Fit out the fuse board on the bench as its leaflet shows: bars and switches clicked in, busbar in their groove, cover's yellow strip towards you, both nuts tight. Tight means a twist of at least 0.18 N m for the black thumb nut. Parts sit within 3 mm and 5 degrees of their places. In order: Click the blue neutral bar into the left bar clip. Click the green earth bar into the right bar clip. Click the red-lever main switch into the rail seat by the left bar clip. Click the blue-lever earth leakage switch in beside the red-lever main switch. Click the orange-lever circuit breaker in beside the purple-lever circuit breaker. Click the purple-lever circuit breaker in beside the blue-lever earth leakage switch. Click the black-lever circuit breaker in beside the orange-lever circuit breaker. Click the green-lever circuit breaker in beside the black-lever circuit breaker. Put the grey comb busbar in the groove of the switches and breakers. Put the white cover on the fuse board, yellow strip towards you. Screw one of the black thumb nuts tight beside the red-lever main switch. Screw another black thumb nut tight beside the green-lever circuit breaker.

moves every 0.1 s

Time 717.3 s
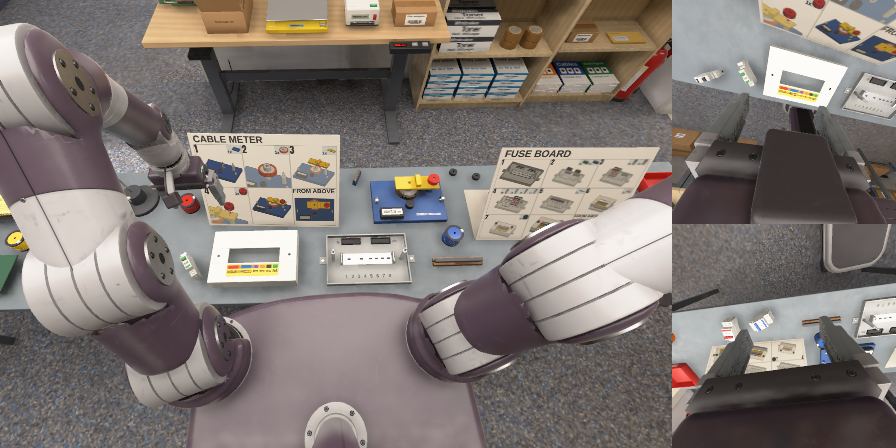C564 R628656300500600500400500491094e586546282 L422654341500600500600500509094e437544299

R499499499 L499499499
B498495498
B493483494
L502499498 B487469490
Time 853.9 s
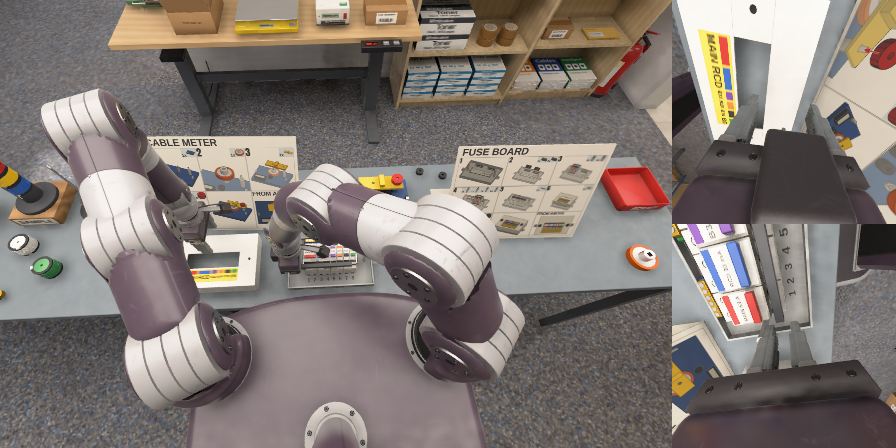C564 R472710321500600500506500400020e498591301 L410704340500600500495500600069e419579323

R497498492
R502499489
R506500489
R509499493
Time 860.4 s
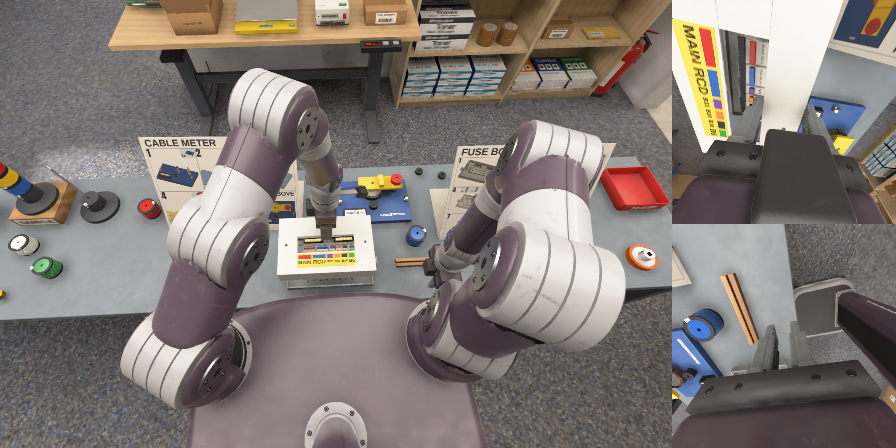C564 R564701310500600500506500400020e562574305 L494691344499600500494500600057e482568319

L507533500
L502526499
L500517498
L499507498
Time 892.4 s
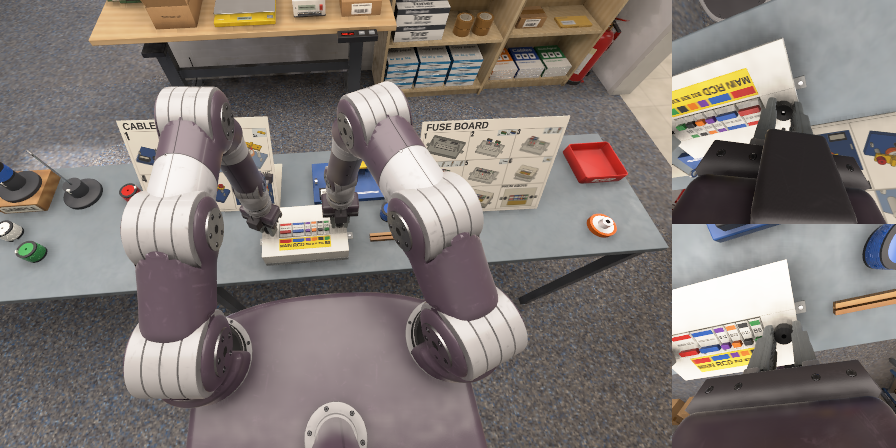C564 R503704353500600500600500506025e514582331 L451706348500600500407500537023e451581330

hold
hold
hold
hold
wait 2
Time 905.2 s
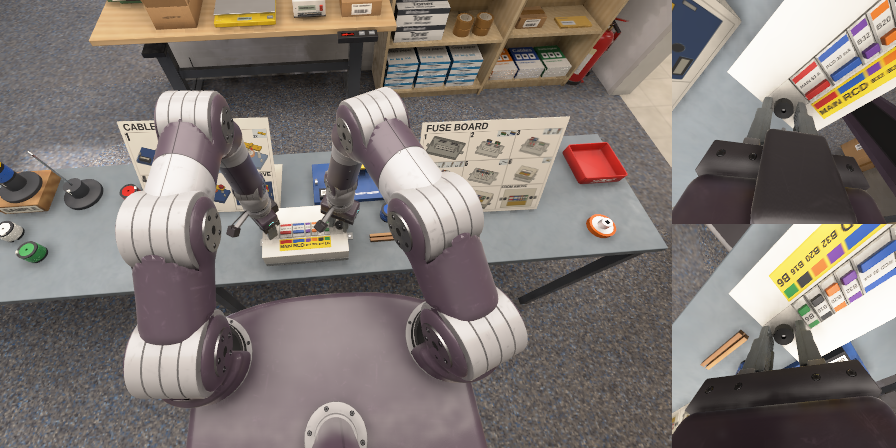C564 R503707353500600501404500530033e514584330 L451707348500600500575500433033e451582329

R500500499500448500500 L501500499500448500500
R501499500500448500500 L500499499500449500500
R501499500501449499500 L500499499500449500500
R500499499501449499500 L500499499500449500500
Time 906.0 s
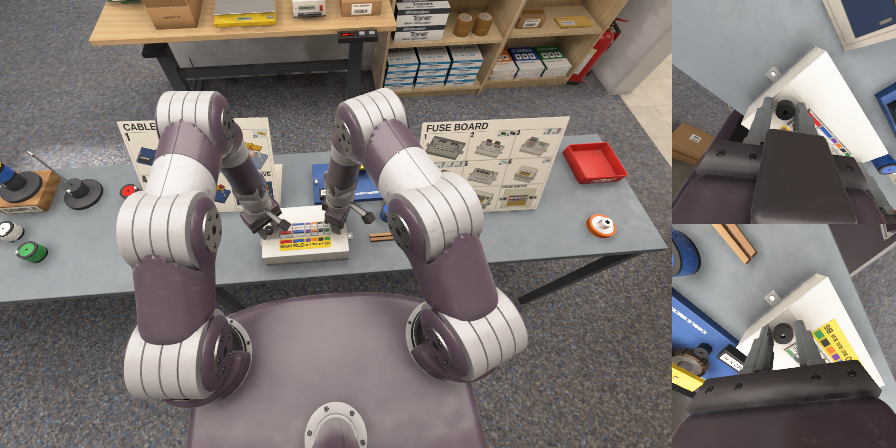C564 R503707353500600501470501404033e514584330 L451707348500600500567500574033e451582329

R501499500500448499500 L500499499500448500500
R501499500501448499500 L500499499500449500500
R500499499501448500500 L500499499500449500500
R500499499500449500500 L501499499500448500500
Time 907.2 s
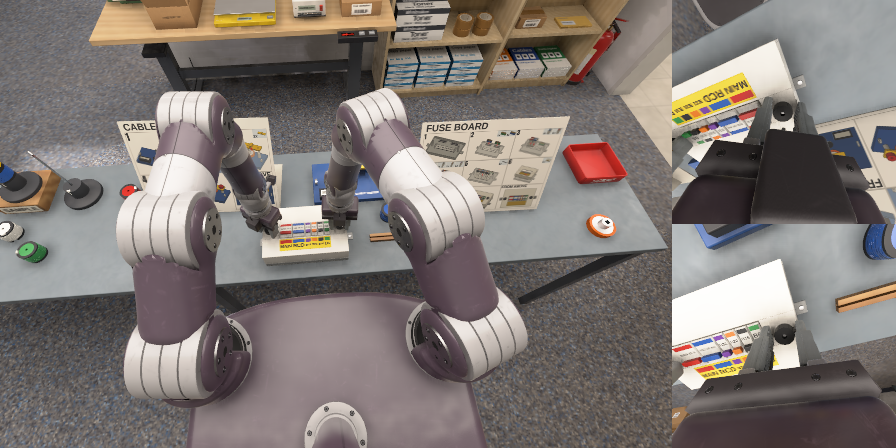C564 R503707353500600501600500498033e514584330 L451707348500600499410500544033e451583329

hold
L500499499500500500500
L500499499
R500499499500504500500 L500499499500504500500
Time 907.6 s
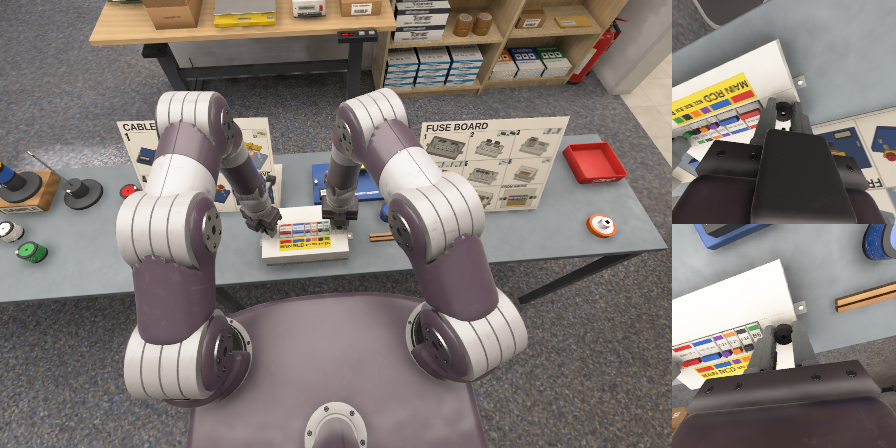C564 R503707353500600501600500497025e514584330 L451707348500600500410500544024e451583329

R500499499500522500490 L500499499500522500492
R500499499500541501500 L500499499500541500500
R500499499500550501500 L500499499500550500500
R500499499500551501500 L501499499500551500500
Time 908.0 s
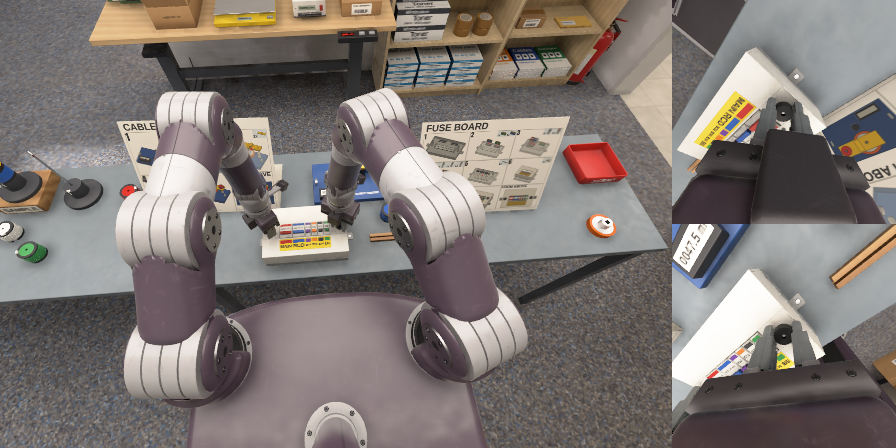C564 R503707353500600501585501448025e514584330 L451707348500600500444500583024e451583328

R500499499500551501500 L501499499500551500500
R500499499500552501500 L501499498500552500500
R500499499500552501500 L501499498500552500500
R500499499500553501500 L501499497500552500500
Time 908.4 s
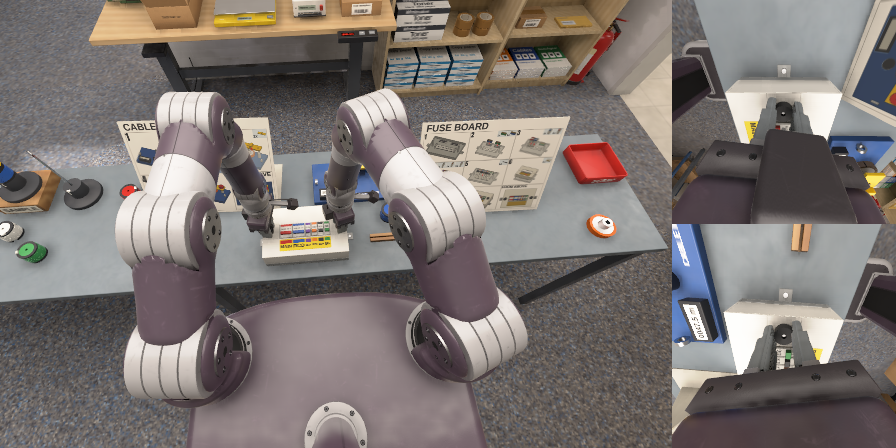C564 R504707353500600501525501403025e514584330 L451707348500600500519500598024e452583328

R500499499500553501500 L501499497500552500500
R500500499501552501500 L501499496500552500500
R500500499501551501500 L501499496499552500500
R500499499500552501500 L501499496499552500500
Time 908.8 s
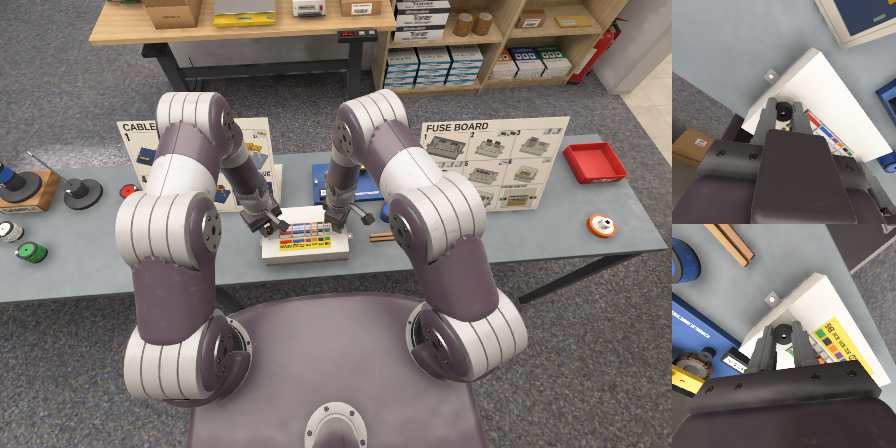C564 R503707353500600501448501415025e514584329 L451707348500600500583500556024e452583328

R500499498500551501500 L500499495499552500500
R500499498500551501500 L500499495499552500500
R500499498500552501500 L500499495499551500500
R500499498500552501500 L499499495499552500500
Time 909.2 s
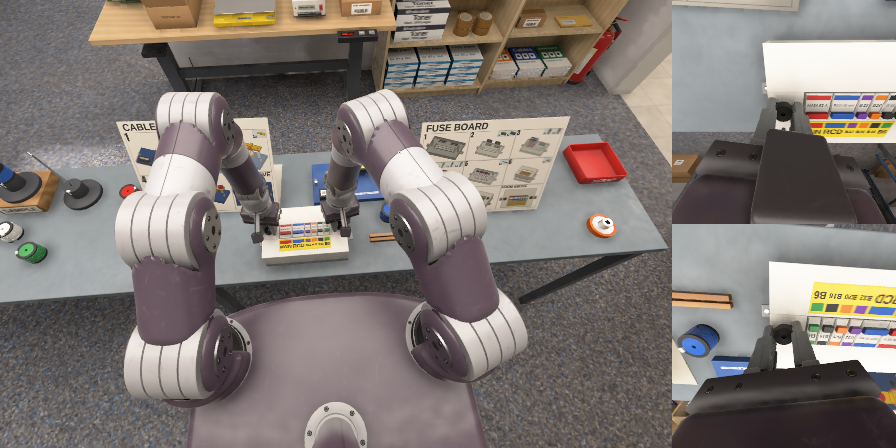C564 R503707352500600501403500477025e514584329 L451707348500600501598500481024e451583328

R500499498500551501500 L499499495499551501500
R500499499500552501500 L499499495499551501500
R500499499500553501500 L498499495499552500500
R500499499500552501500 L498499496499552500500
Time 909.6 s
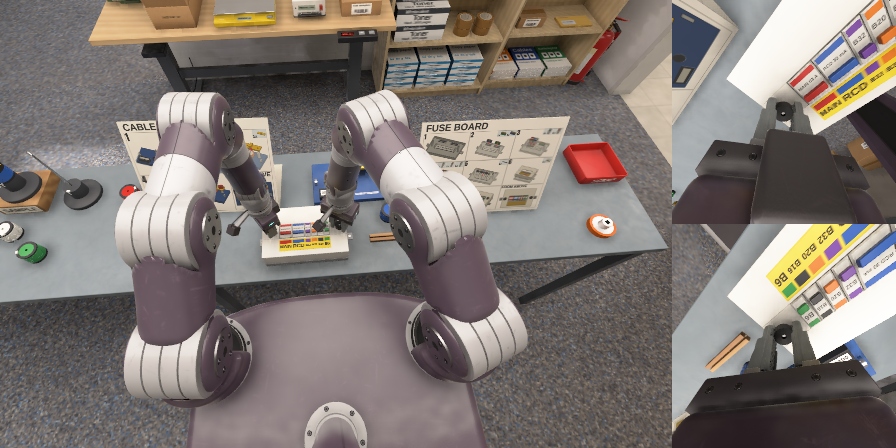C564 R503707353500600501415499552025e514585329 L452707348501600500556500417024e451583328

R500499499500551501500 L497499496500552501500
R500499499500551501500 L497500496500551501500
R500499499500552501500 L497499497500552501500
R500499499501552500500 L497499497500552501500
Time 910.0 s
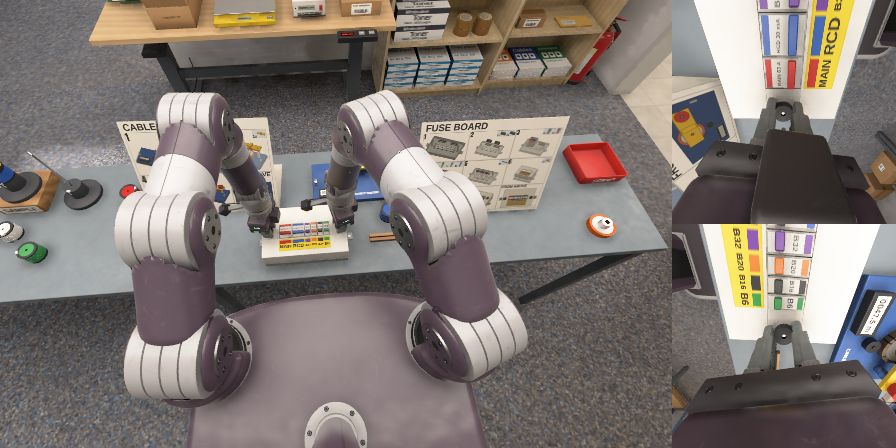C564 R503707353499600500476499597025e514585329 L452707348501600500480500402024e451583328

R500499499501552500500 L497499498500551501500
R500499498500552501500 L497499498500551501500
R500499498500551501500 L497499499500552501500
R500499498500547500500 L498499499500548500500
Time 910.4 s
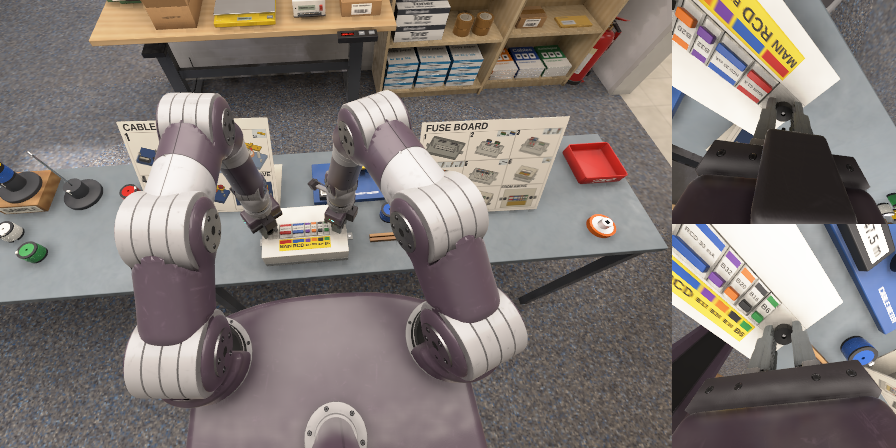C564 R503707353499600501544500590024e514585329 L451707348500600500423500437024e451583328

R500499498500530500500 L498499500500529500500
R500499498500511500500 L498499500500510501500
hold
hold
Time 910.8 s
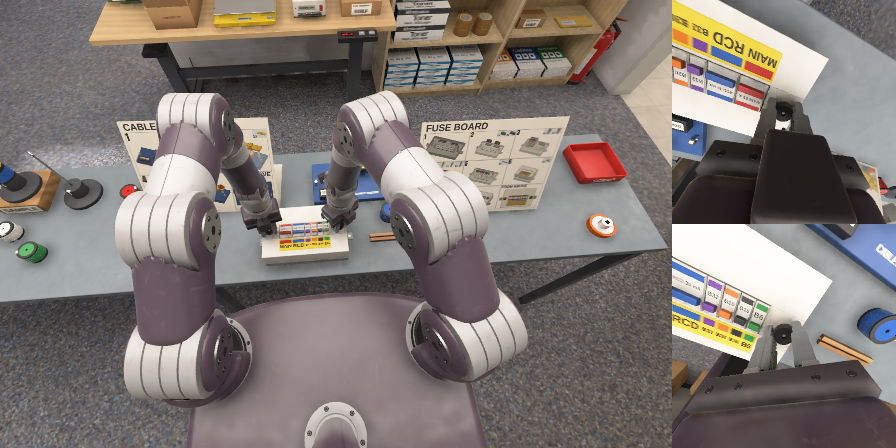C564 R503707353499600501573499568024e514585329 L451707348500600499405500469024e451583328

L500499499500500500500
hold
hold
hold
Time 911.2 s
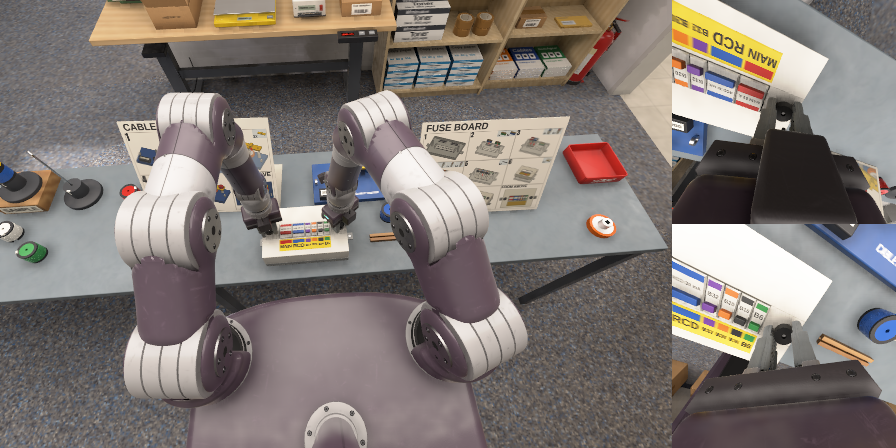C564 R503707353499600501573499568024e514585329 L452707348500600499405500469024e452583328

R500499498500499500515 L500499499500500500514
R500499498500499500508 L500499499500500500510
hold
hold
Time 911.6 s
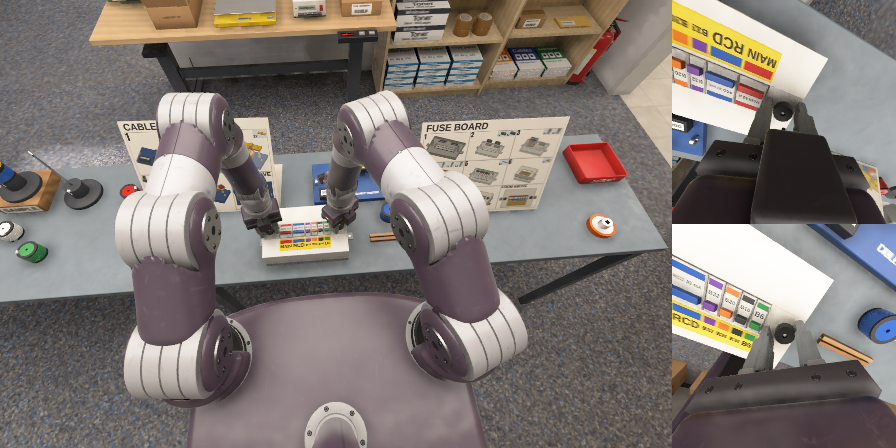C564 R503707353500600501573499569032e514585329 L452707348500600499405500469034e452583328

R500499500500499500500 L500499499500498500500
R500499500500483500500 L500499500501482501500
R501499500500461499500 L499499500501461501500
R501500499500450499500 L500499499500450500500
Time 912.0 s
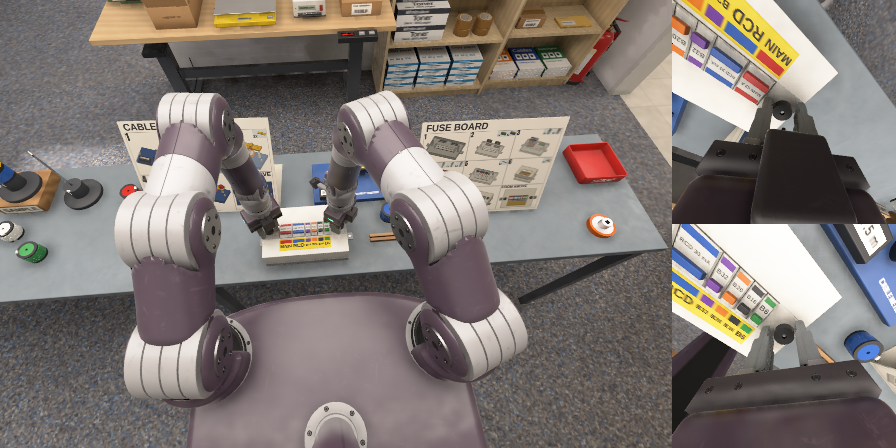C564 R503707353500600501542499591032e514585329 L451707348500600500424500435034e452583328

R500500499500448500500 L500499499500448500500
R500499499500449500500 L500499499500449500500
R500499499501449500500 L500499499500449500500
R500499499501448499500 L501499499500448500500
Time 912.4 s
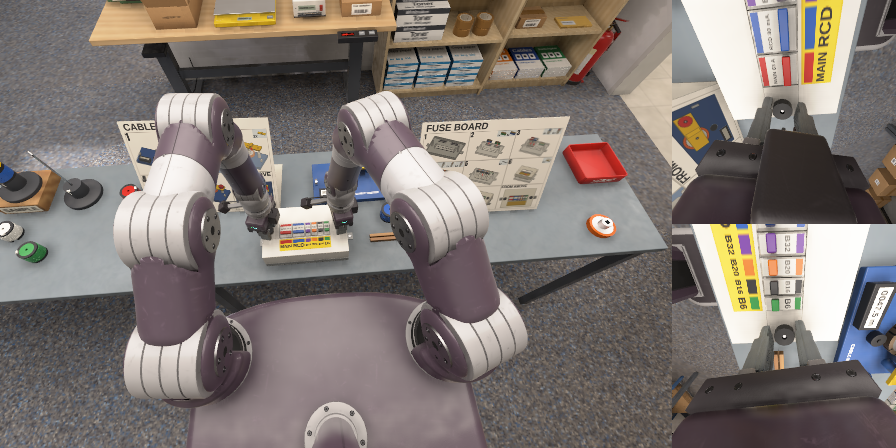C564 R503707353499600502466498594032e514585329 L451707348500600500492500400034e451583328

R501499499500448499500 L501499499500448500500
R501499499500448499500 L500499500500448500500
R500499500500449500500 L500499500500448500500
R500499500500448500500 L501499499500448500500
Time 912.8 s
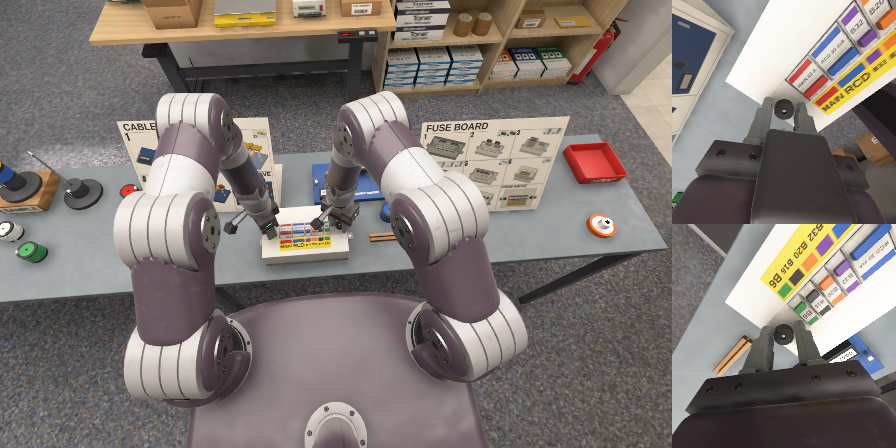C564 R503707353500600501414499551032e514585329 L451707348500600500557500418034e451583328

R501500499500448499500 L501499498500448500500
R501499499500448499500 L501499499499448500500
R500499499500448499500 L500499499499448500500
R500499499500448499500 L500499499500448500500
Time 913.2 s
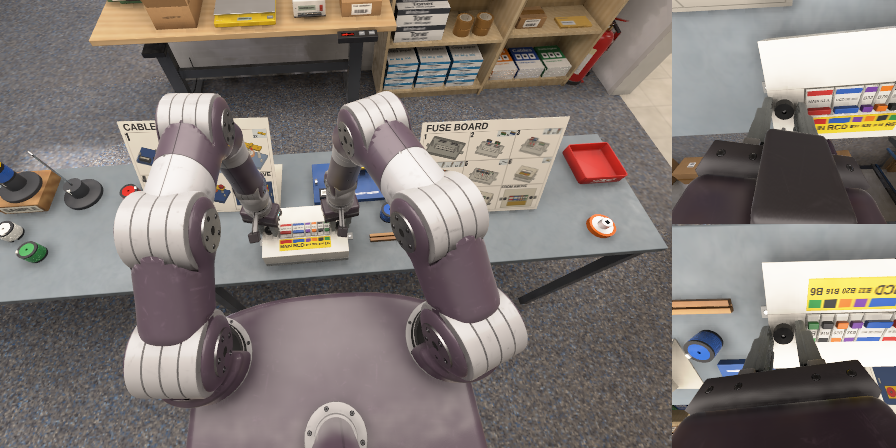C564 R503707353500600501406500465032e514585329 L451707348500600499600500492034e451583328

R501500499500448499500 L501499499500449500500
R501499499500449500500 L501499499500449500500
R501499499500449500500 L501499499500448501500
R500499499501449499500 L501499498500449501500
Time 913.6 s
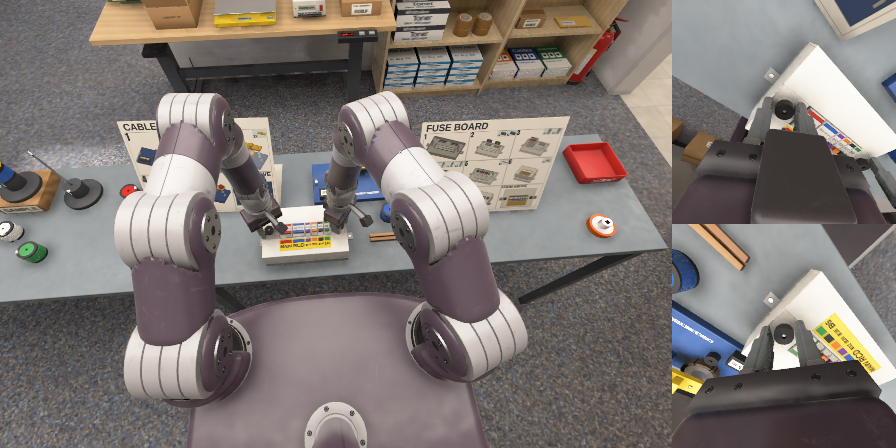C564 R503707353500600501449500414032e515585329 L451707348500600499582500557034e452583328

R500499499501448499500 L501499499500449500500
R500499499500447499500 L500499499501448500500
R501499499500448500500 L500499499501448500500
R501499499500448500500 L501499499500448500500
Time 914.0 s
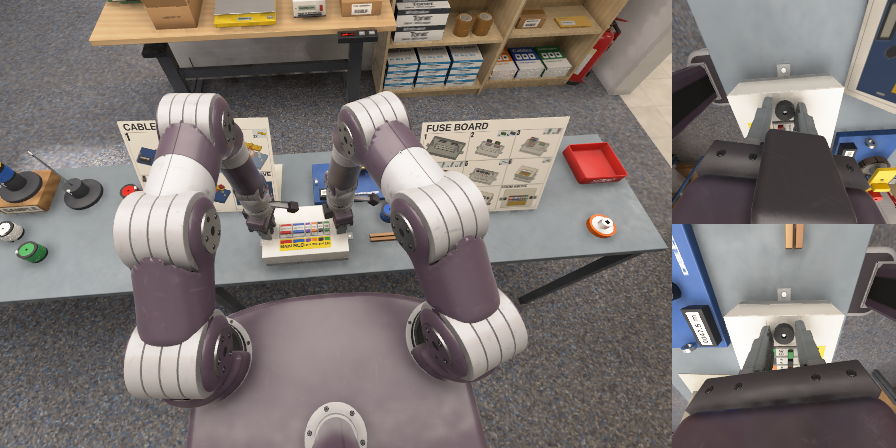C564 R503707353499600501535501406032e515585329 L452707348500600500508500600034e452583328

R501499499500449499500 L501499499500448500500
R500499499501449499500 L501500499500448500500
R500499499501448500500 L500500499500449500500
R500499499500448500500 L500499499500449500500
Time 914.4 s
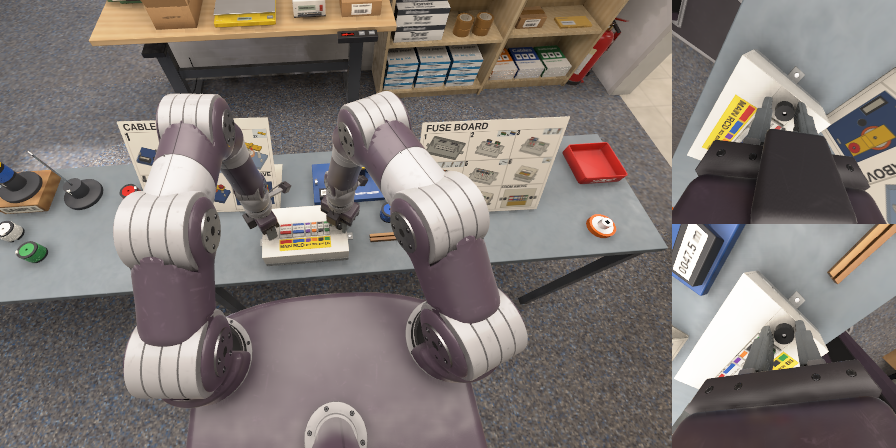C564 R503707353500600501591501458032e514585329 L452707348500600500436501576034e452583328

R500499499500450499500 L500499499500449500500
R501499499500466499500 L500499499500466501500
R501499499500487500500 L500499499500487501500
L501499499
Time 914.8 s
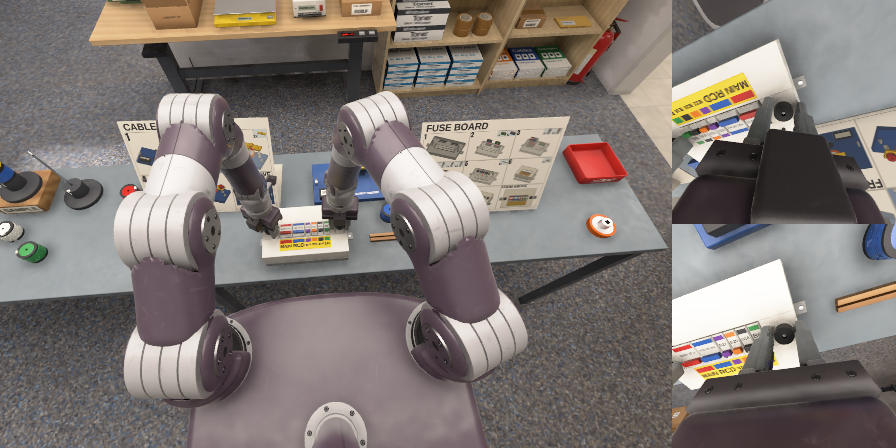C564 R503707353500600501600500497032e514585329 L451707348500600499410500544034e452583328

R500500499500500500485 L501499499500500500484
hold
R500499499
hold
R500499499500502500500 L501499499500502500492
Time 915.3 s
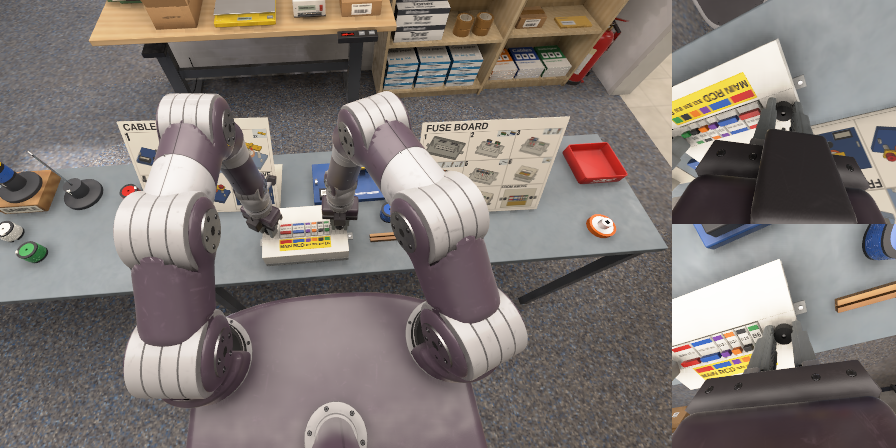C564 R503707353500600501600500498025e514585329 L451707348500600499410500544024e452583328

R500499499500518501490 L501499499500518500500
R500500499500538501500 L501499499500539500500
R499500499500549501500 L501499499500550500500
R499500499500552501500 L501499498500552499500
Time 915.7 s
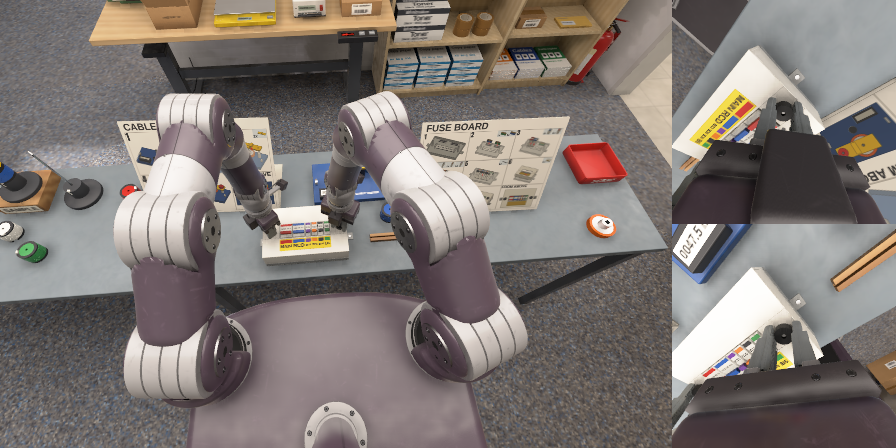C564 R504707353500600501588500452024e515585329 L451707348500600500440500580024e452583328

R499500499500553501500 L501499498500553499500
R499500499500552501500 L502499498500552500500
R499500499500552501500 L502499498500552500500
R499500499500552501500 L502499497500553499500
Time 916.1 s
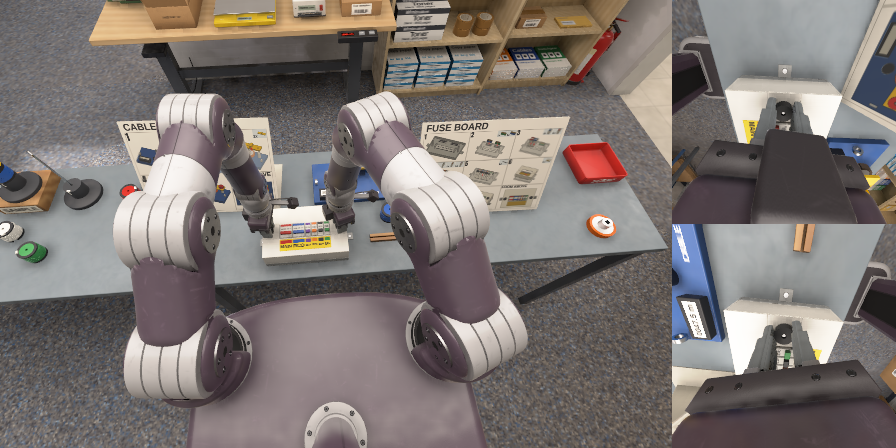C564 R503707353500600501528501404024e515585329 L451707348500600500514500599024e452583328

R499500499501552501500 L502499497499553499500
R499500499501552501500 L501499497499553500500
R500500499500552502500 L501499496499552500500
R500500499500552502500 L501499496499553500500
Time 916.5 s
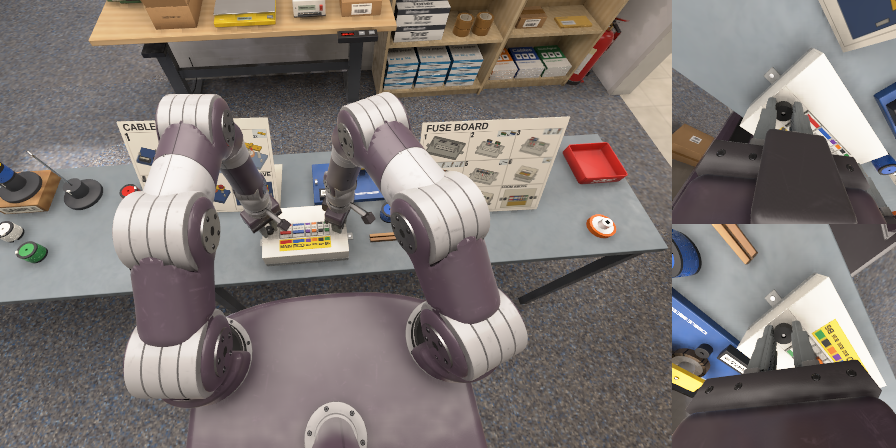C564 R503707353500600501452501413024e514585329 L451707348500600500580500560024e452583327

R500500498500552501500 L501499496499552500500
R500500498500552500500 L500499496499553500500
R500500498500552501500 L500499496499553500500
R500500498500552501500 L500499496499552500500
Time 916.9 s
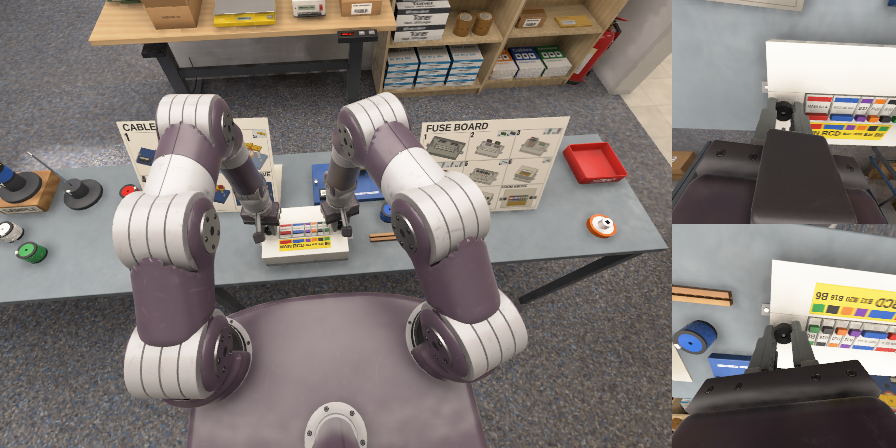C564 R503707353500600501404500472023e514585328 L451707348500600500599500485024e451583327

R500500498500552501500 L500499496500552500500
R500500498500552501500 L499499496500553500500
R500499498500552501500 L499499496499553501500
R499499498500552501500 L499499497499552501500
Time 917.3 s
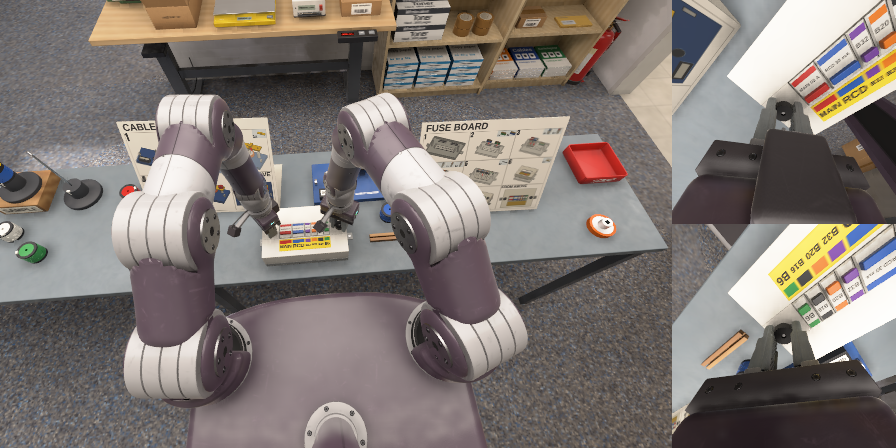C564 R503707353501600501413500549023e514585328 L452707348500600500559500419024e451583327

R499499498500552502500 L499499497500552500500
R499499498500551502500 L498499497500552500500
R499499498500552501500 L498499498500553500500
R499500498500552501500 L499499498500553500500
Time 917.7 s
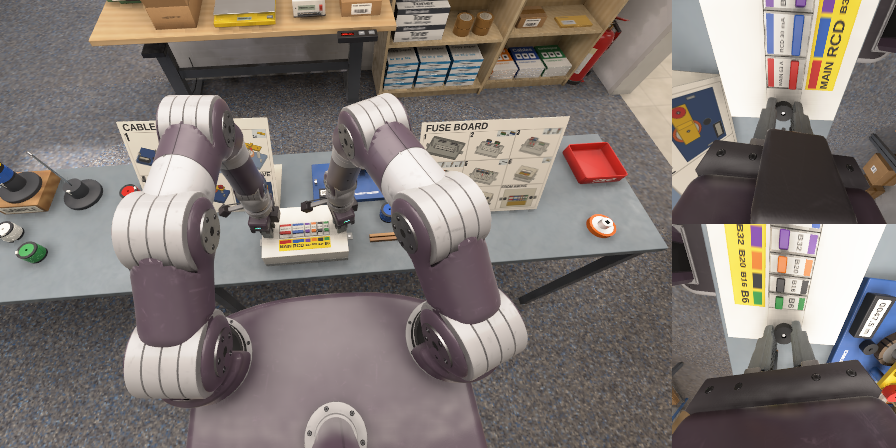C564 R503708353500600501472499596023e514585328 L451708348500600500486500401024e451583327

R499499498501552501500 L498499498500553500500
R499499499501552501500e499499504 L498499498500553500500e499501499
R499499499500551501500 L498499498500552500500
R499499499500551501500 L499499499500551500500
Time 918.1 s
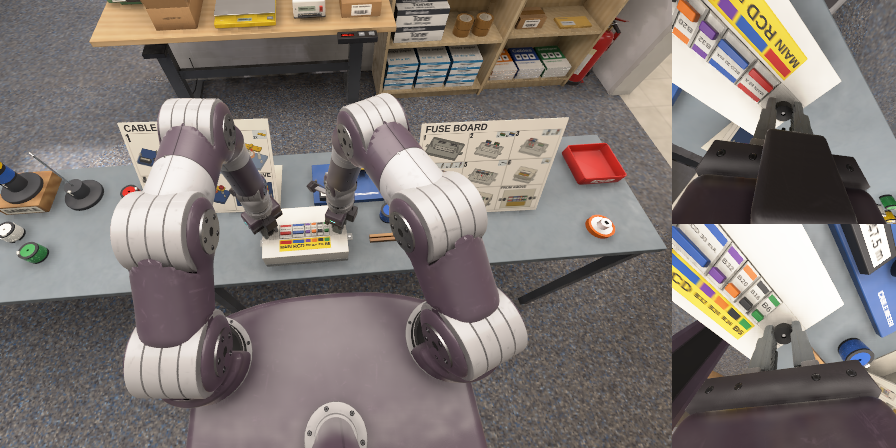C564 R503709353500600501548499588023e514586330 L451709348500600500419500441024e451585327

R499499500501534501500 L499499499500534500500
R499499500501514501500 L499499499500514500500
hold
hold
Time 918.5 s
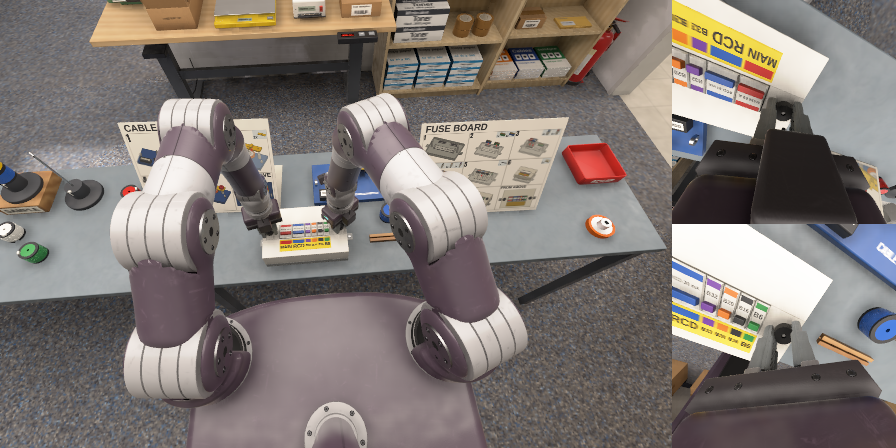C564 R503709353500600501573499568023e514586330 L451709348500600500405500469024e451584327

R499499500500499500515 L499499499500499500514
R499499500500499500510 L499499499500499500510
hold
hold
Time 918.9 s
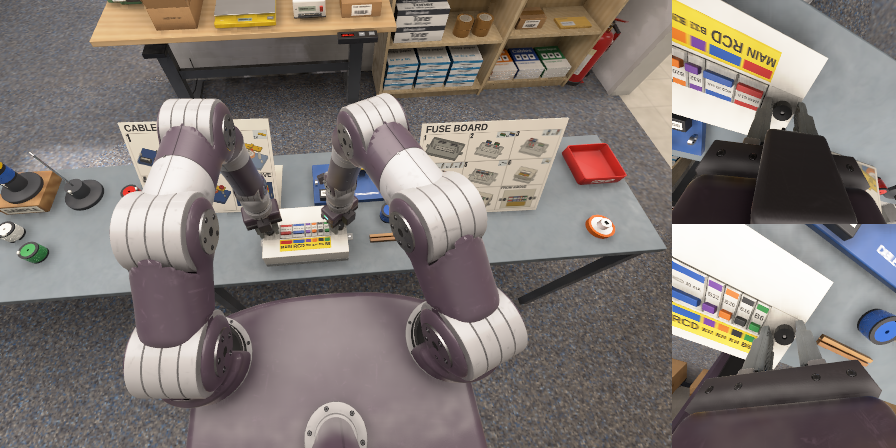C564 R503709353500600501573499569033e514586330 L451709348500600500405500468034e451584327

R501499499500499500500 L501499499500499500500
R501499499500483500500 L501499499500483500500
R501499499501462500500 L501499499500462500500
R500499499501450500500 L500499499500450501500
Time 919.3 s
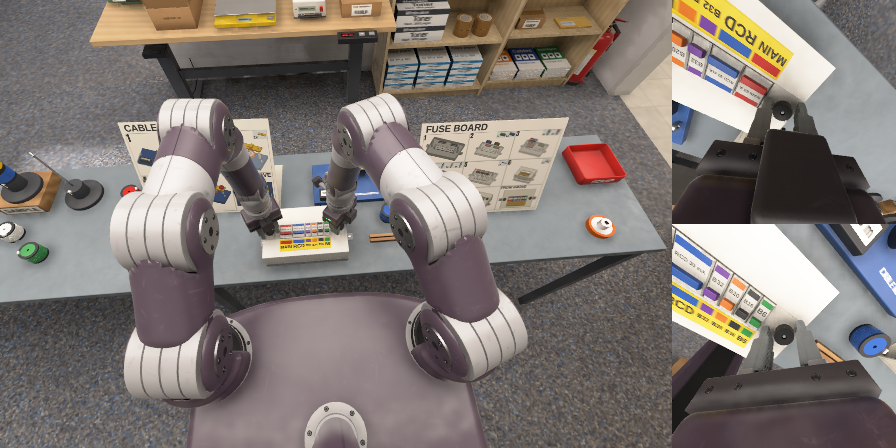C564 R503709353500600501551499586033e514586330 L451709348501600499418500443034e451584327

R500500499500448500500 L500499499500448501500
R500500499500448499500 L501500499500448500500
R501499499500448499500 L501500499500448500500
R501499499500449500500 L501499499500449500500
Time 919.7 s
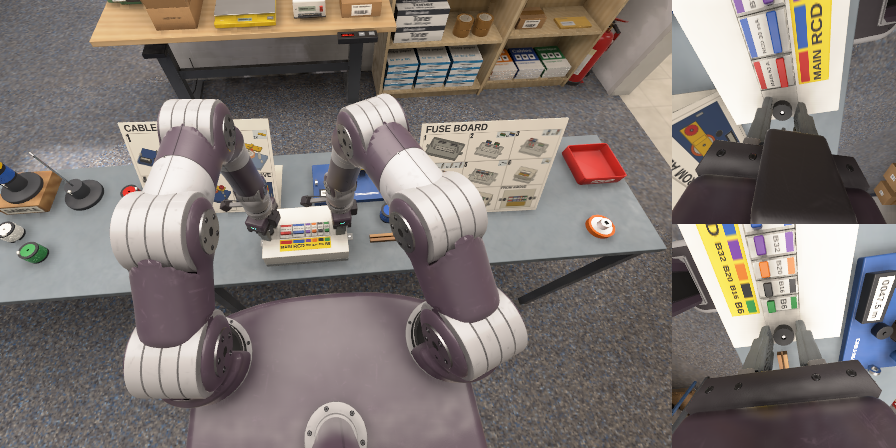C564 R503709353500600501475499597033e514586330 L452709348500600500482500402034e452585327

R501499499500448500500 L501499500500448501500
R501499499500448499500 L501499500500448501500
R500499499500449499500 L500499499500449500500
R500499499500448500500 L500499499500448500500
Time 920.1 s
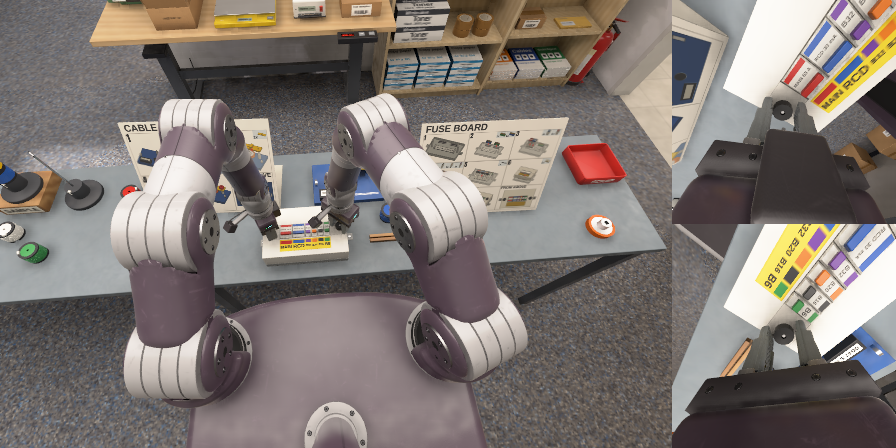C564 R503709353500600501414499551033e514586330 L452709348500600500557500418034e452585327

R500499499500448500500 L500499499500448500500
R500499499500449499500 L501499499500448500500
R501499499501448499500 L500499499500448500500
R501499499500448500500 L500499499500448500500
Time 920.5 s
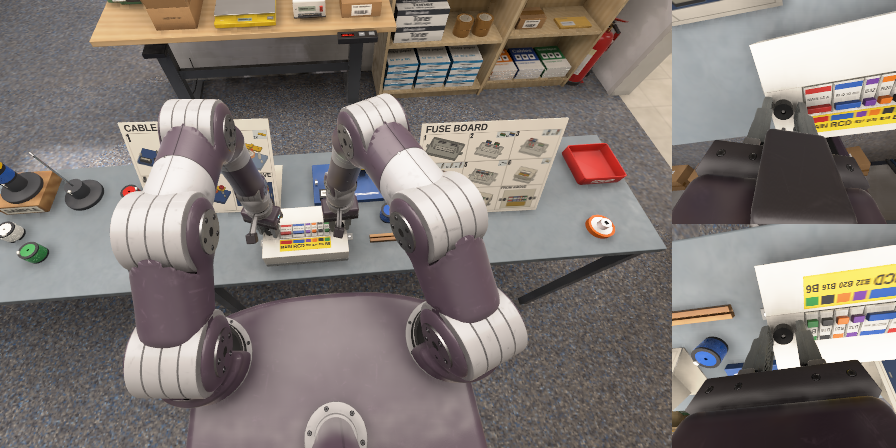C564 R503709353500600501403500475033e514586329 L451709348500600500598500482034e452585327

R500499499500448499500 L500499499500448500500
R500499499500449499500 L501499499500449500500
R500499499500448500500 L501499499500448500500
R500500499500448500500 L500499499500448500500
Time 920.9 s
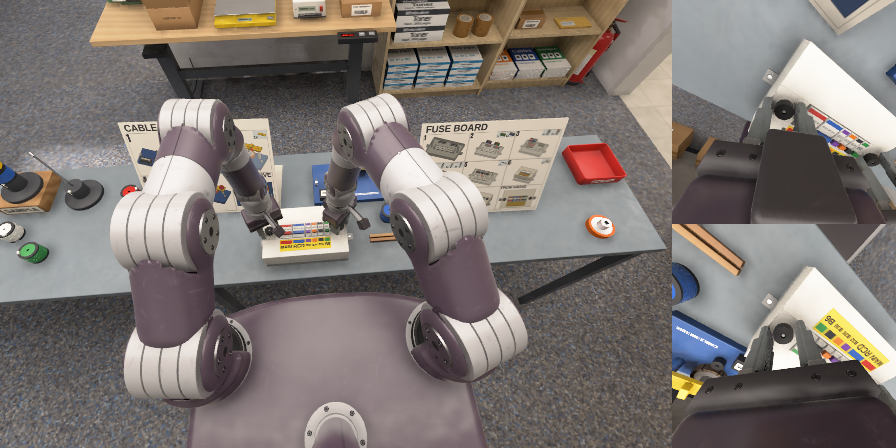C564 R503708353500600501449500414033e514586330 L452709348500600500582500557034e452584327

R501500499501449499500 L500499499500449500500
R501499499501449499500 L500499499500449501500
R500499500500448500500 L500499498500448501500
R500499499500448500500 L501499498500448500500
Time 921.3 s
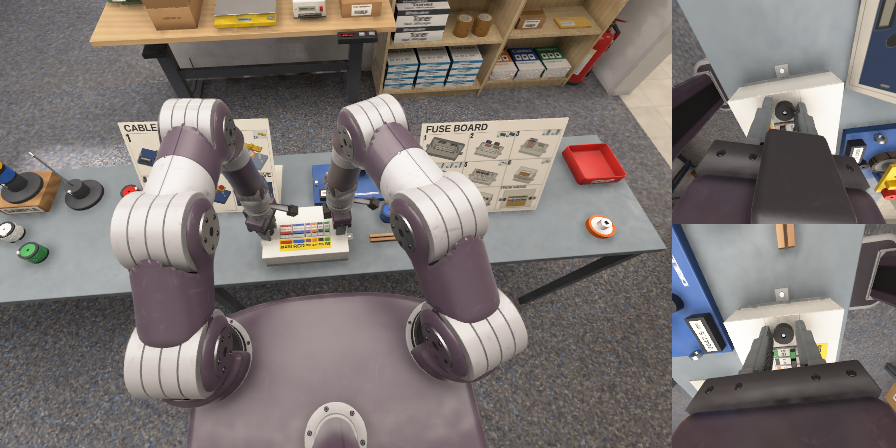C564 R503709353500600501516501401033e514586330 L451709348500600499527501596034e452584327

R501499499501449499500 L501499499500449500500
R501499499501449499500 L500499499500449500500
R500499499500448500500 L500499499501448500500
R500499499500448500500 L501499499501448501500
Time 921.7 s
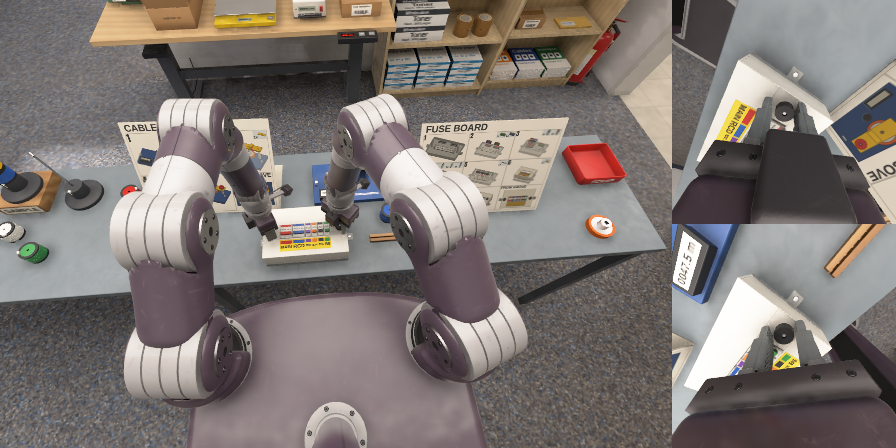C564 R503709353500600501586501450033e514586329 L451709348500600500443500582034e451584327

R501499499500450499500 L501499499500450501500
R501499499500466499500 L501499499500466500500
R500499499500487500500 L501499499500487500500
hold
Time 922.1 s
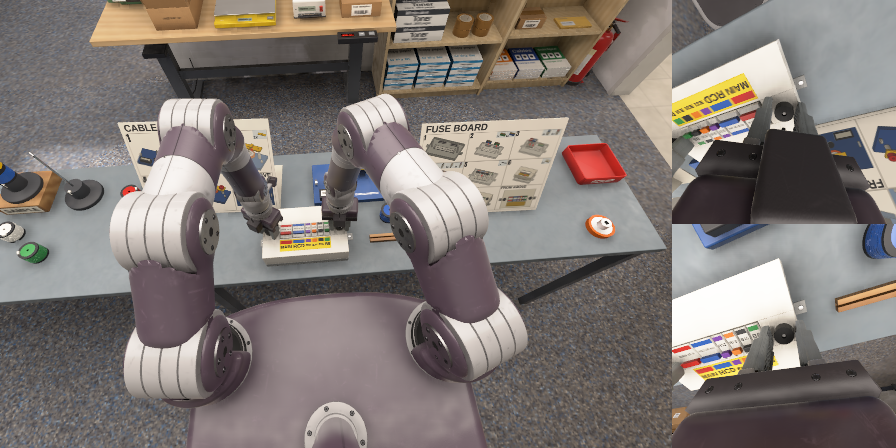C564 R503709353500600501600500497033e514586329 L452709348500600500411500545034e452584327

R501499499501500500484 L500499499500500500484
hold
hold
hold
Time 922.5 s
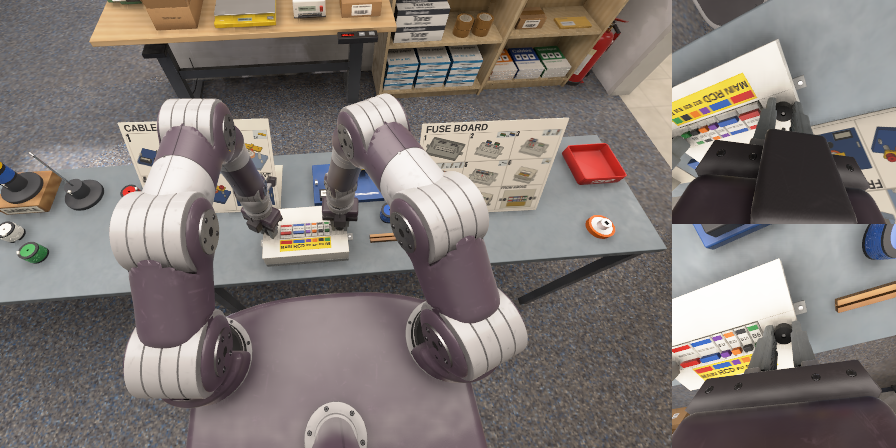C564 R504708353500600501600500497023e514586329 L451709348500600500410500544024e452584327

R500500499500502501492 L501499499500502500492
R500500499500518501500 L501499499500518500500
R500500499500538501500 L501499499500539500500
R500500499500549501500 L501499499500550500500
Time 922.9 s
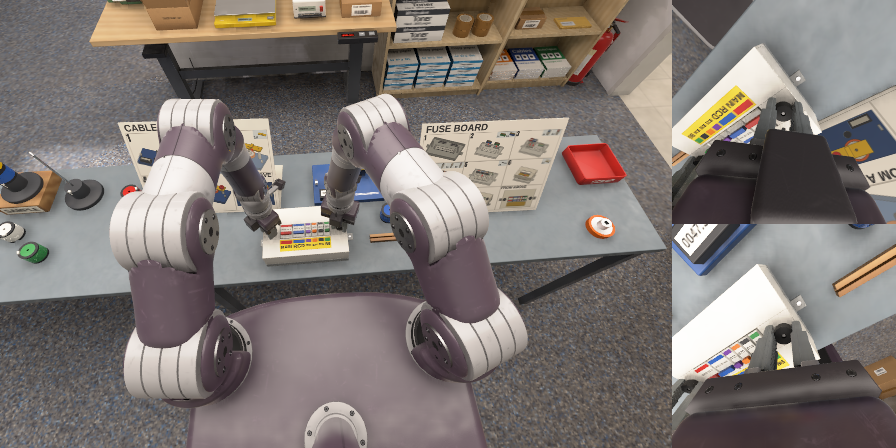C564 R504708353500600501592500461023e515586329 L451709348500600500433500574024e452584327

R500500499500552501500 L502499499500552500500
R500500499500552502500 L502499499500552500500
R500500499500552502500 L502499498500553500500
R500500499500553501500 L502499498500553500500
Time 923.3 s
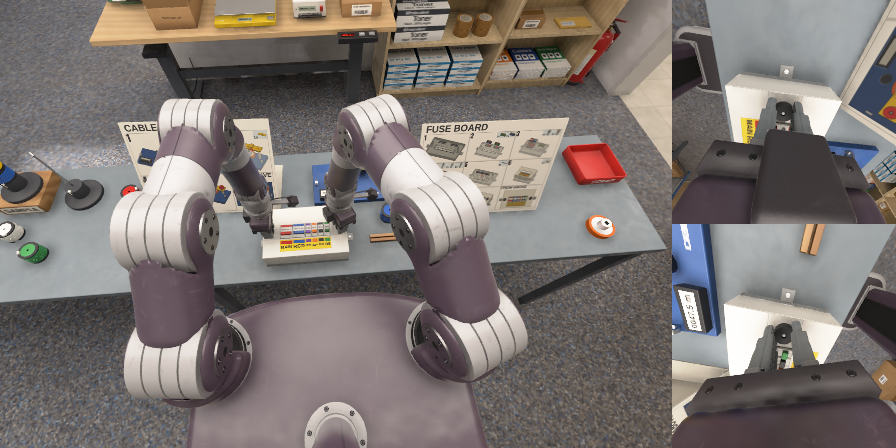C564 R503709353500600501537501407023e515586329 L451709348500600500505500600024e452584327

R501500499500552501500 L502499497500552499500
R501500499500552501500 L502499497500553499500
R501500499500552501500 L502499496499553500500
R501500499501551501500 L502500496499552500500
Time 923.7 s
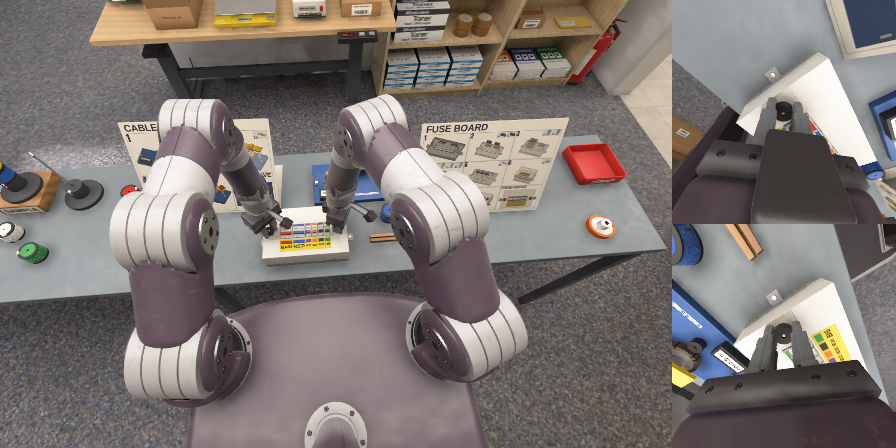C564 R503709353500600501461501408023e515586329 L451709348500600500574500568024e452584327

R501500499501552501500 L501500496499553500500
R501499499500552501500 L501500495499553500500
R501499499500552501500 L501500495499552500500
R500499499500552501500 L501500495499553500500
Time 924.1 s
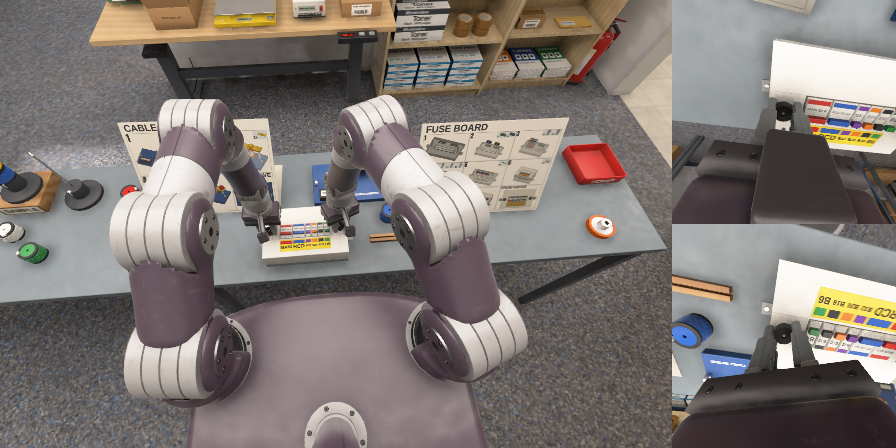C564 R503709353500600501407500463023e514586329 L452709348500600500600500495024e452584327

R500500499500551501500 L500500495499553500500
R500500499500552501500 L500500495499553500500
R500500499500553501500 L499500495500553500500
R500500499501552501500 L499499495500552500500
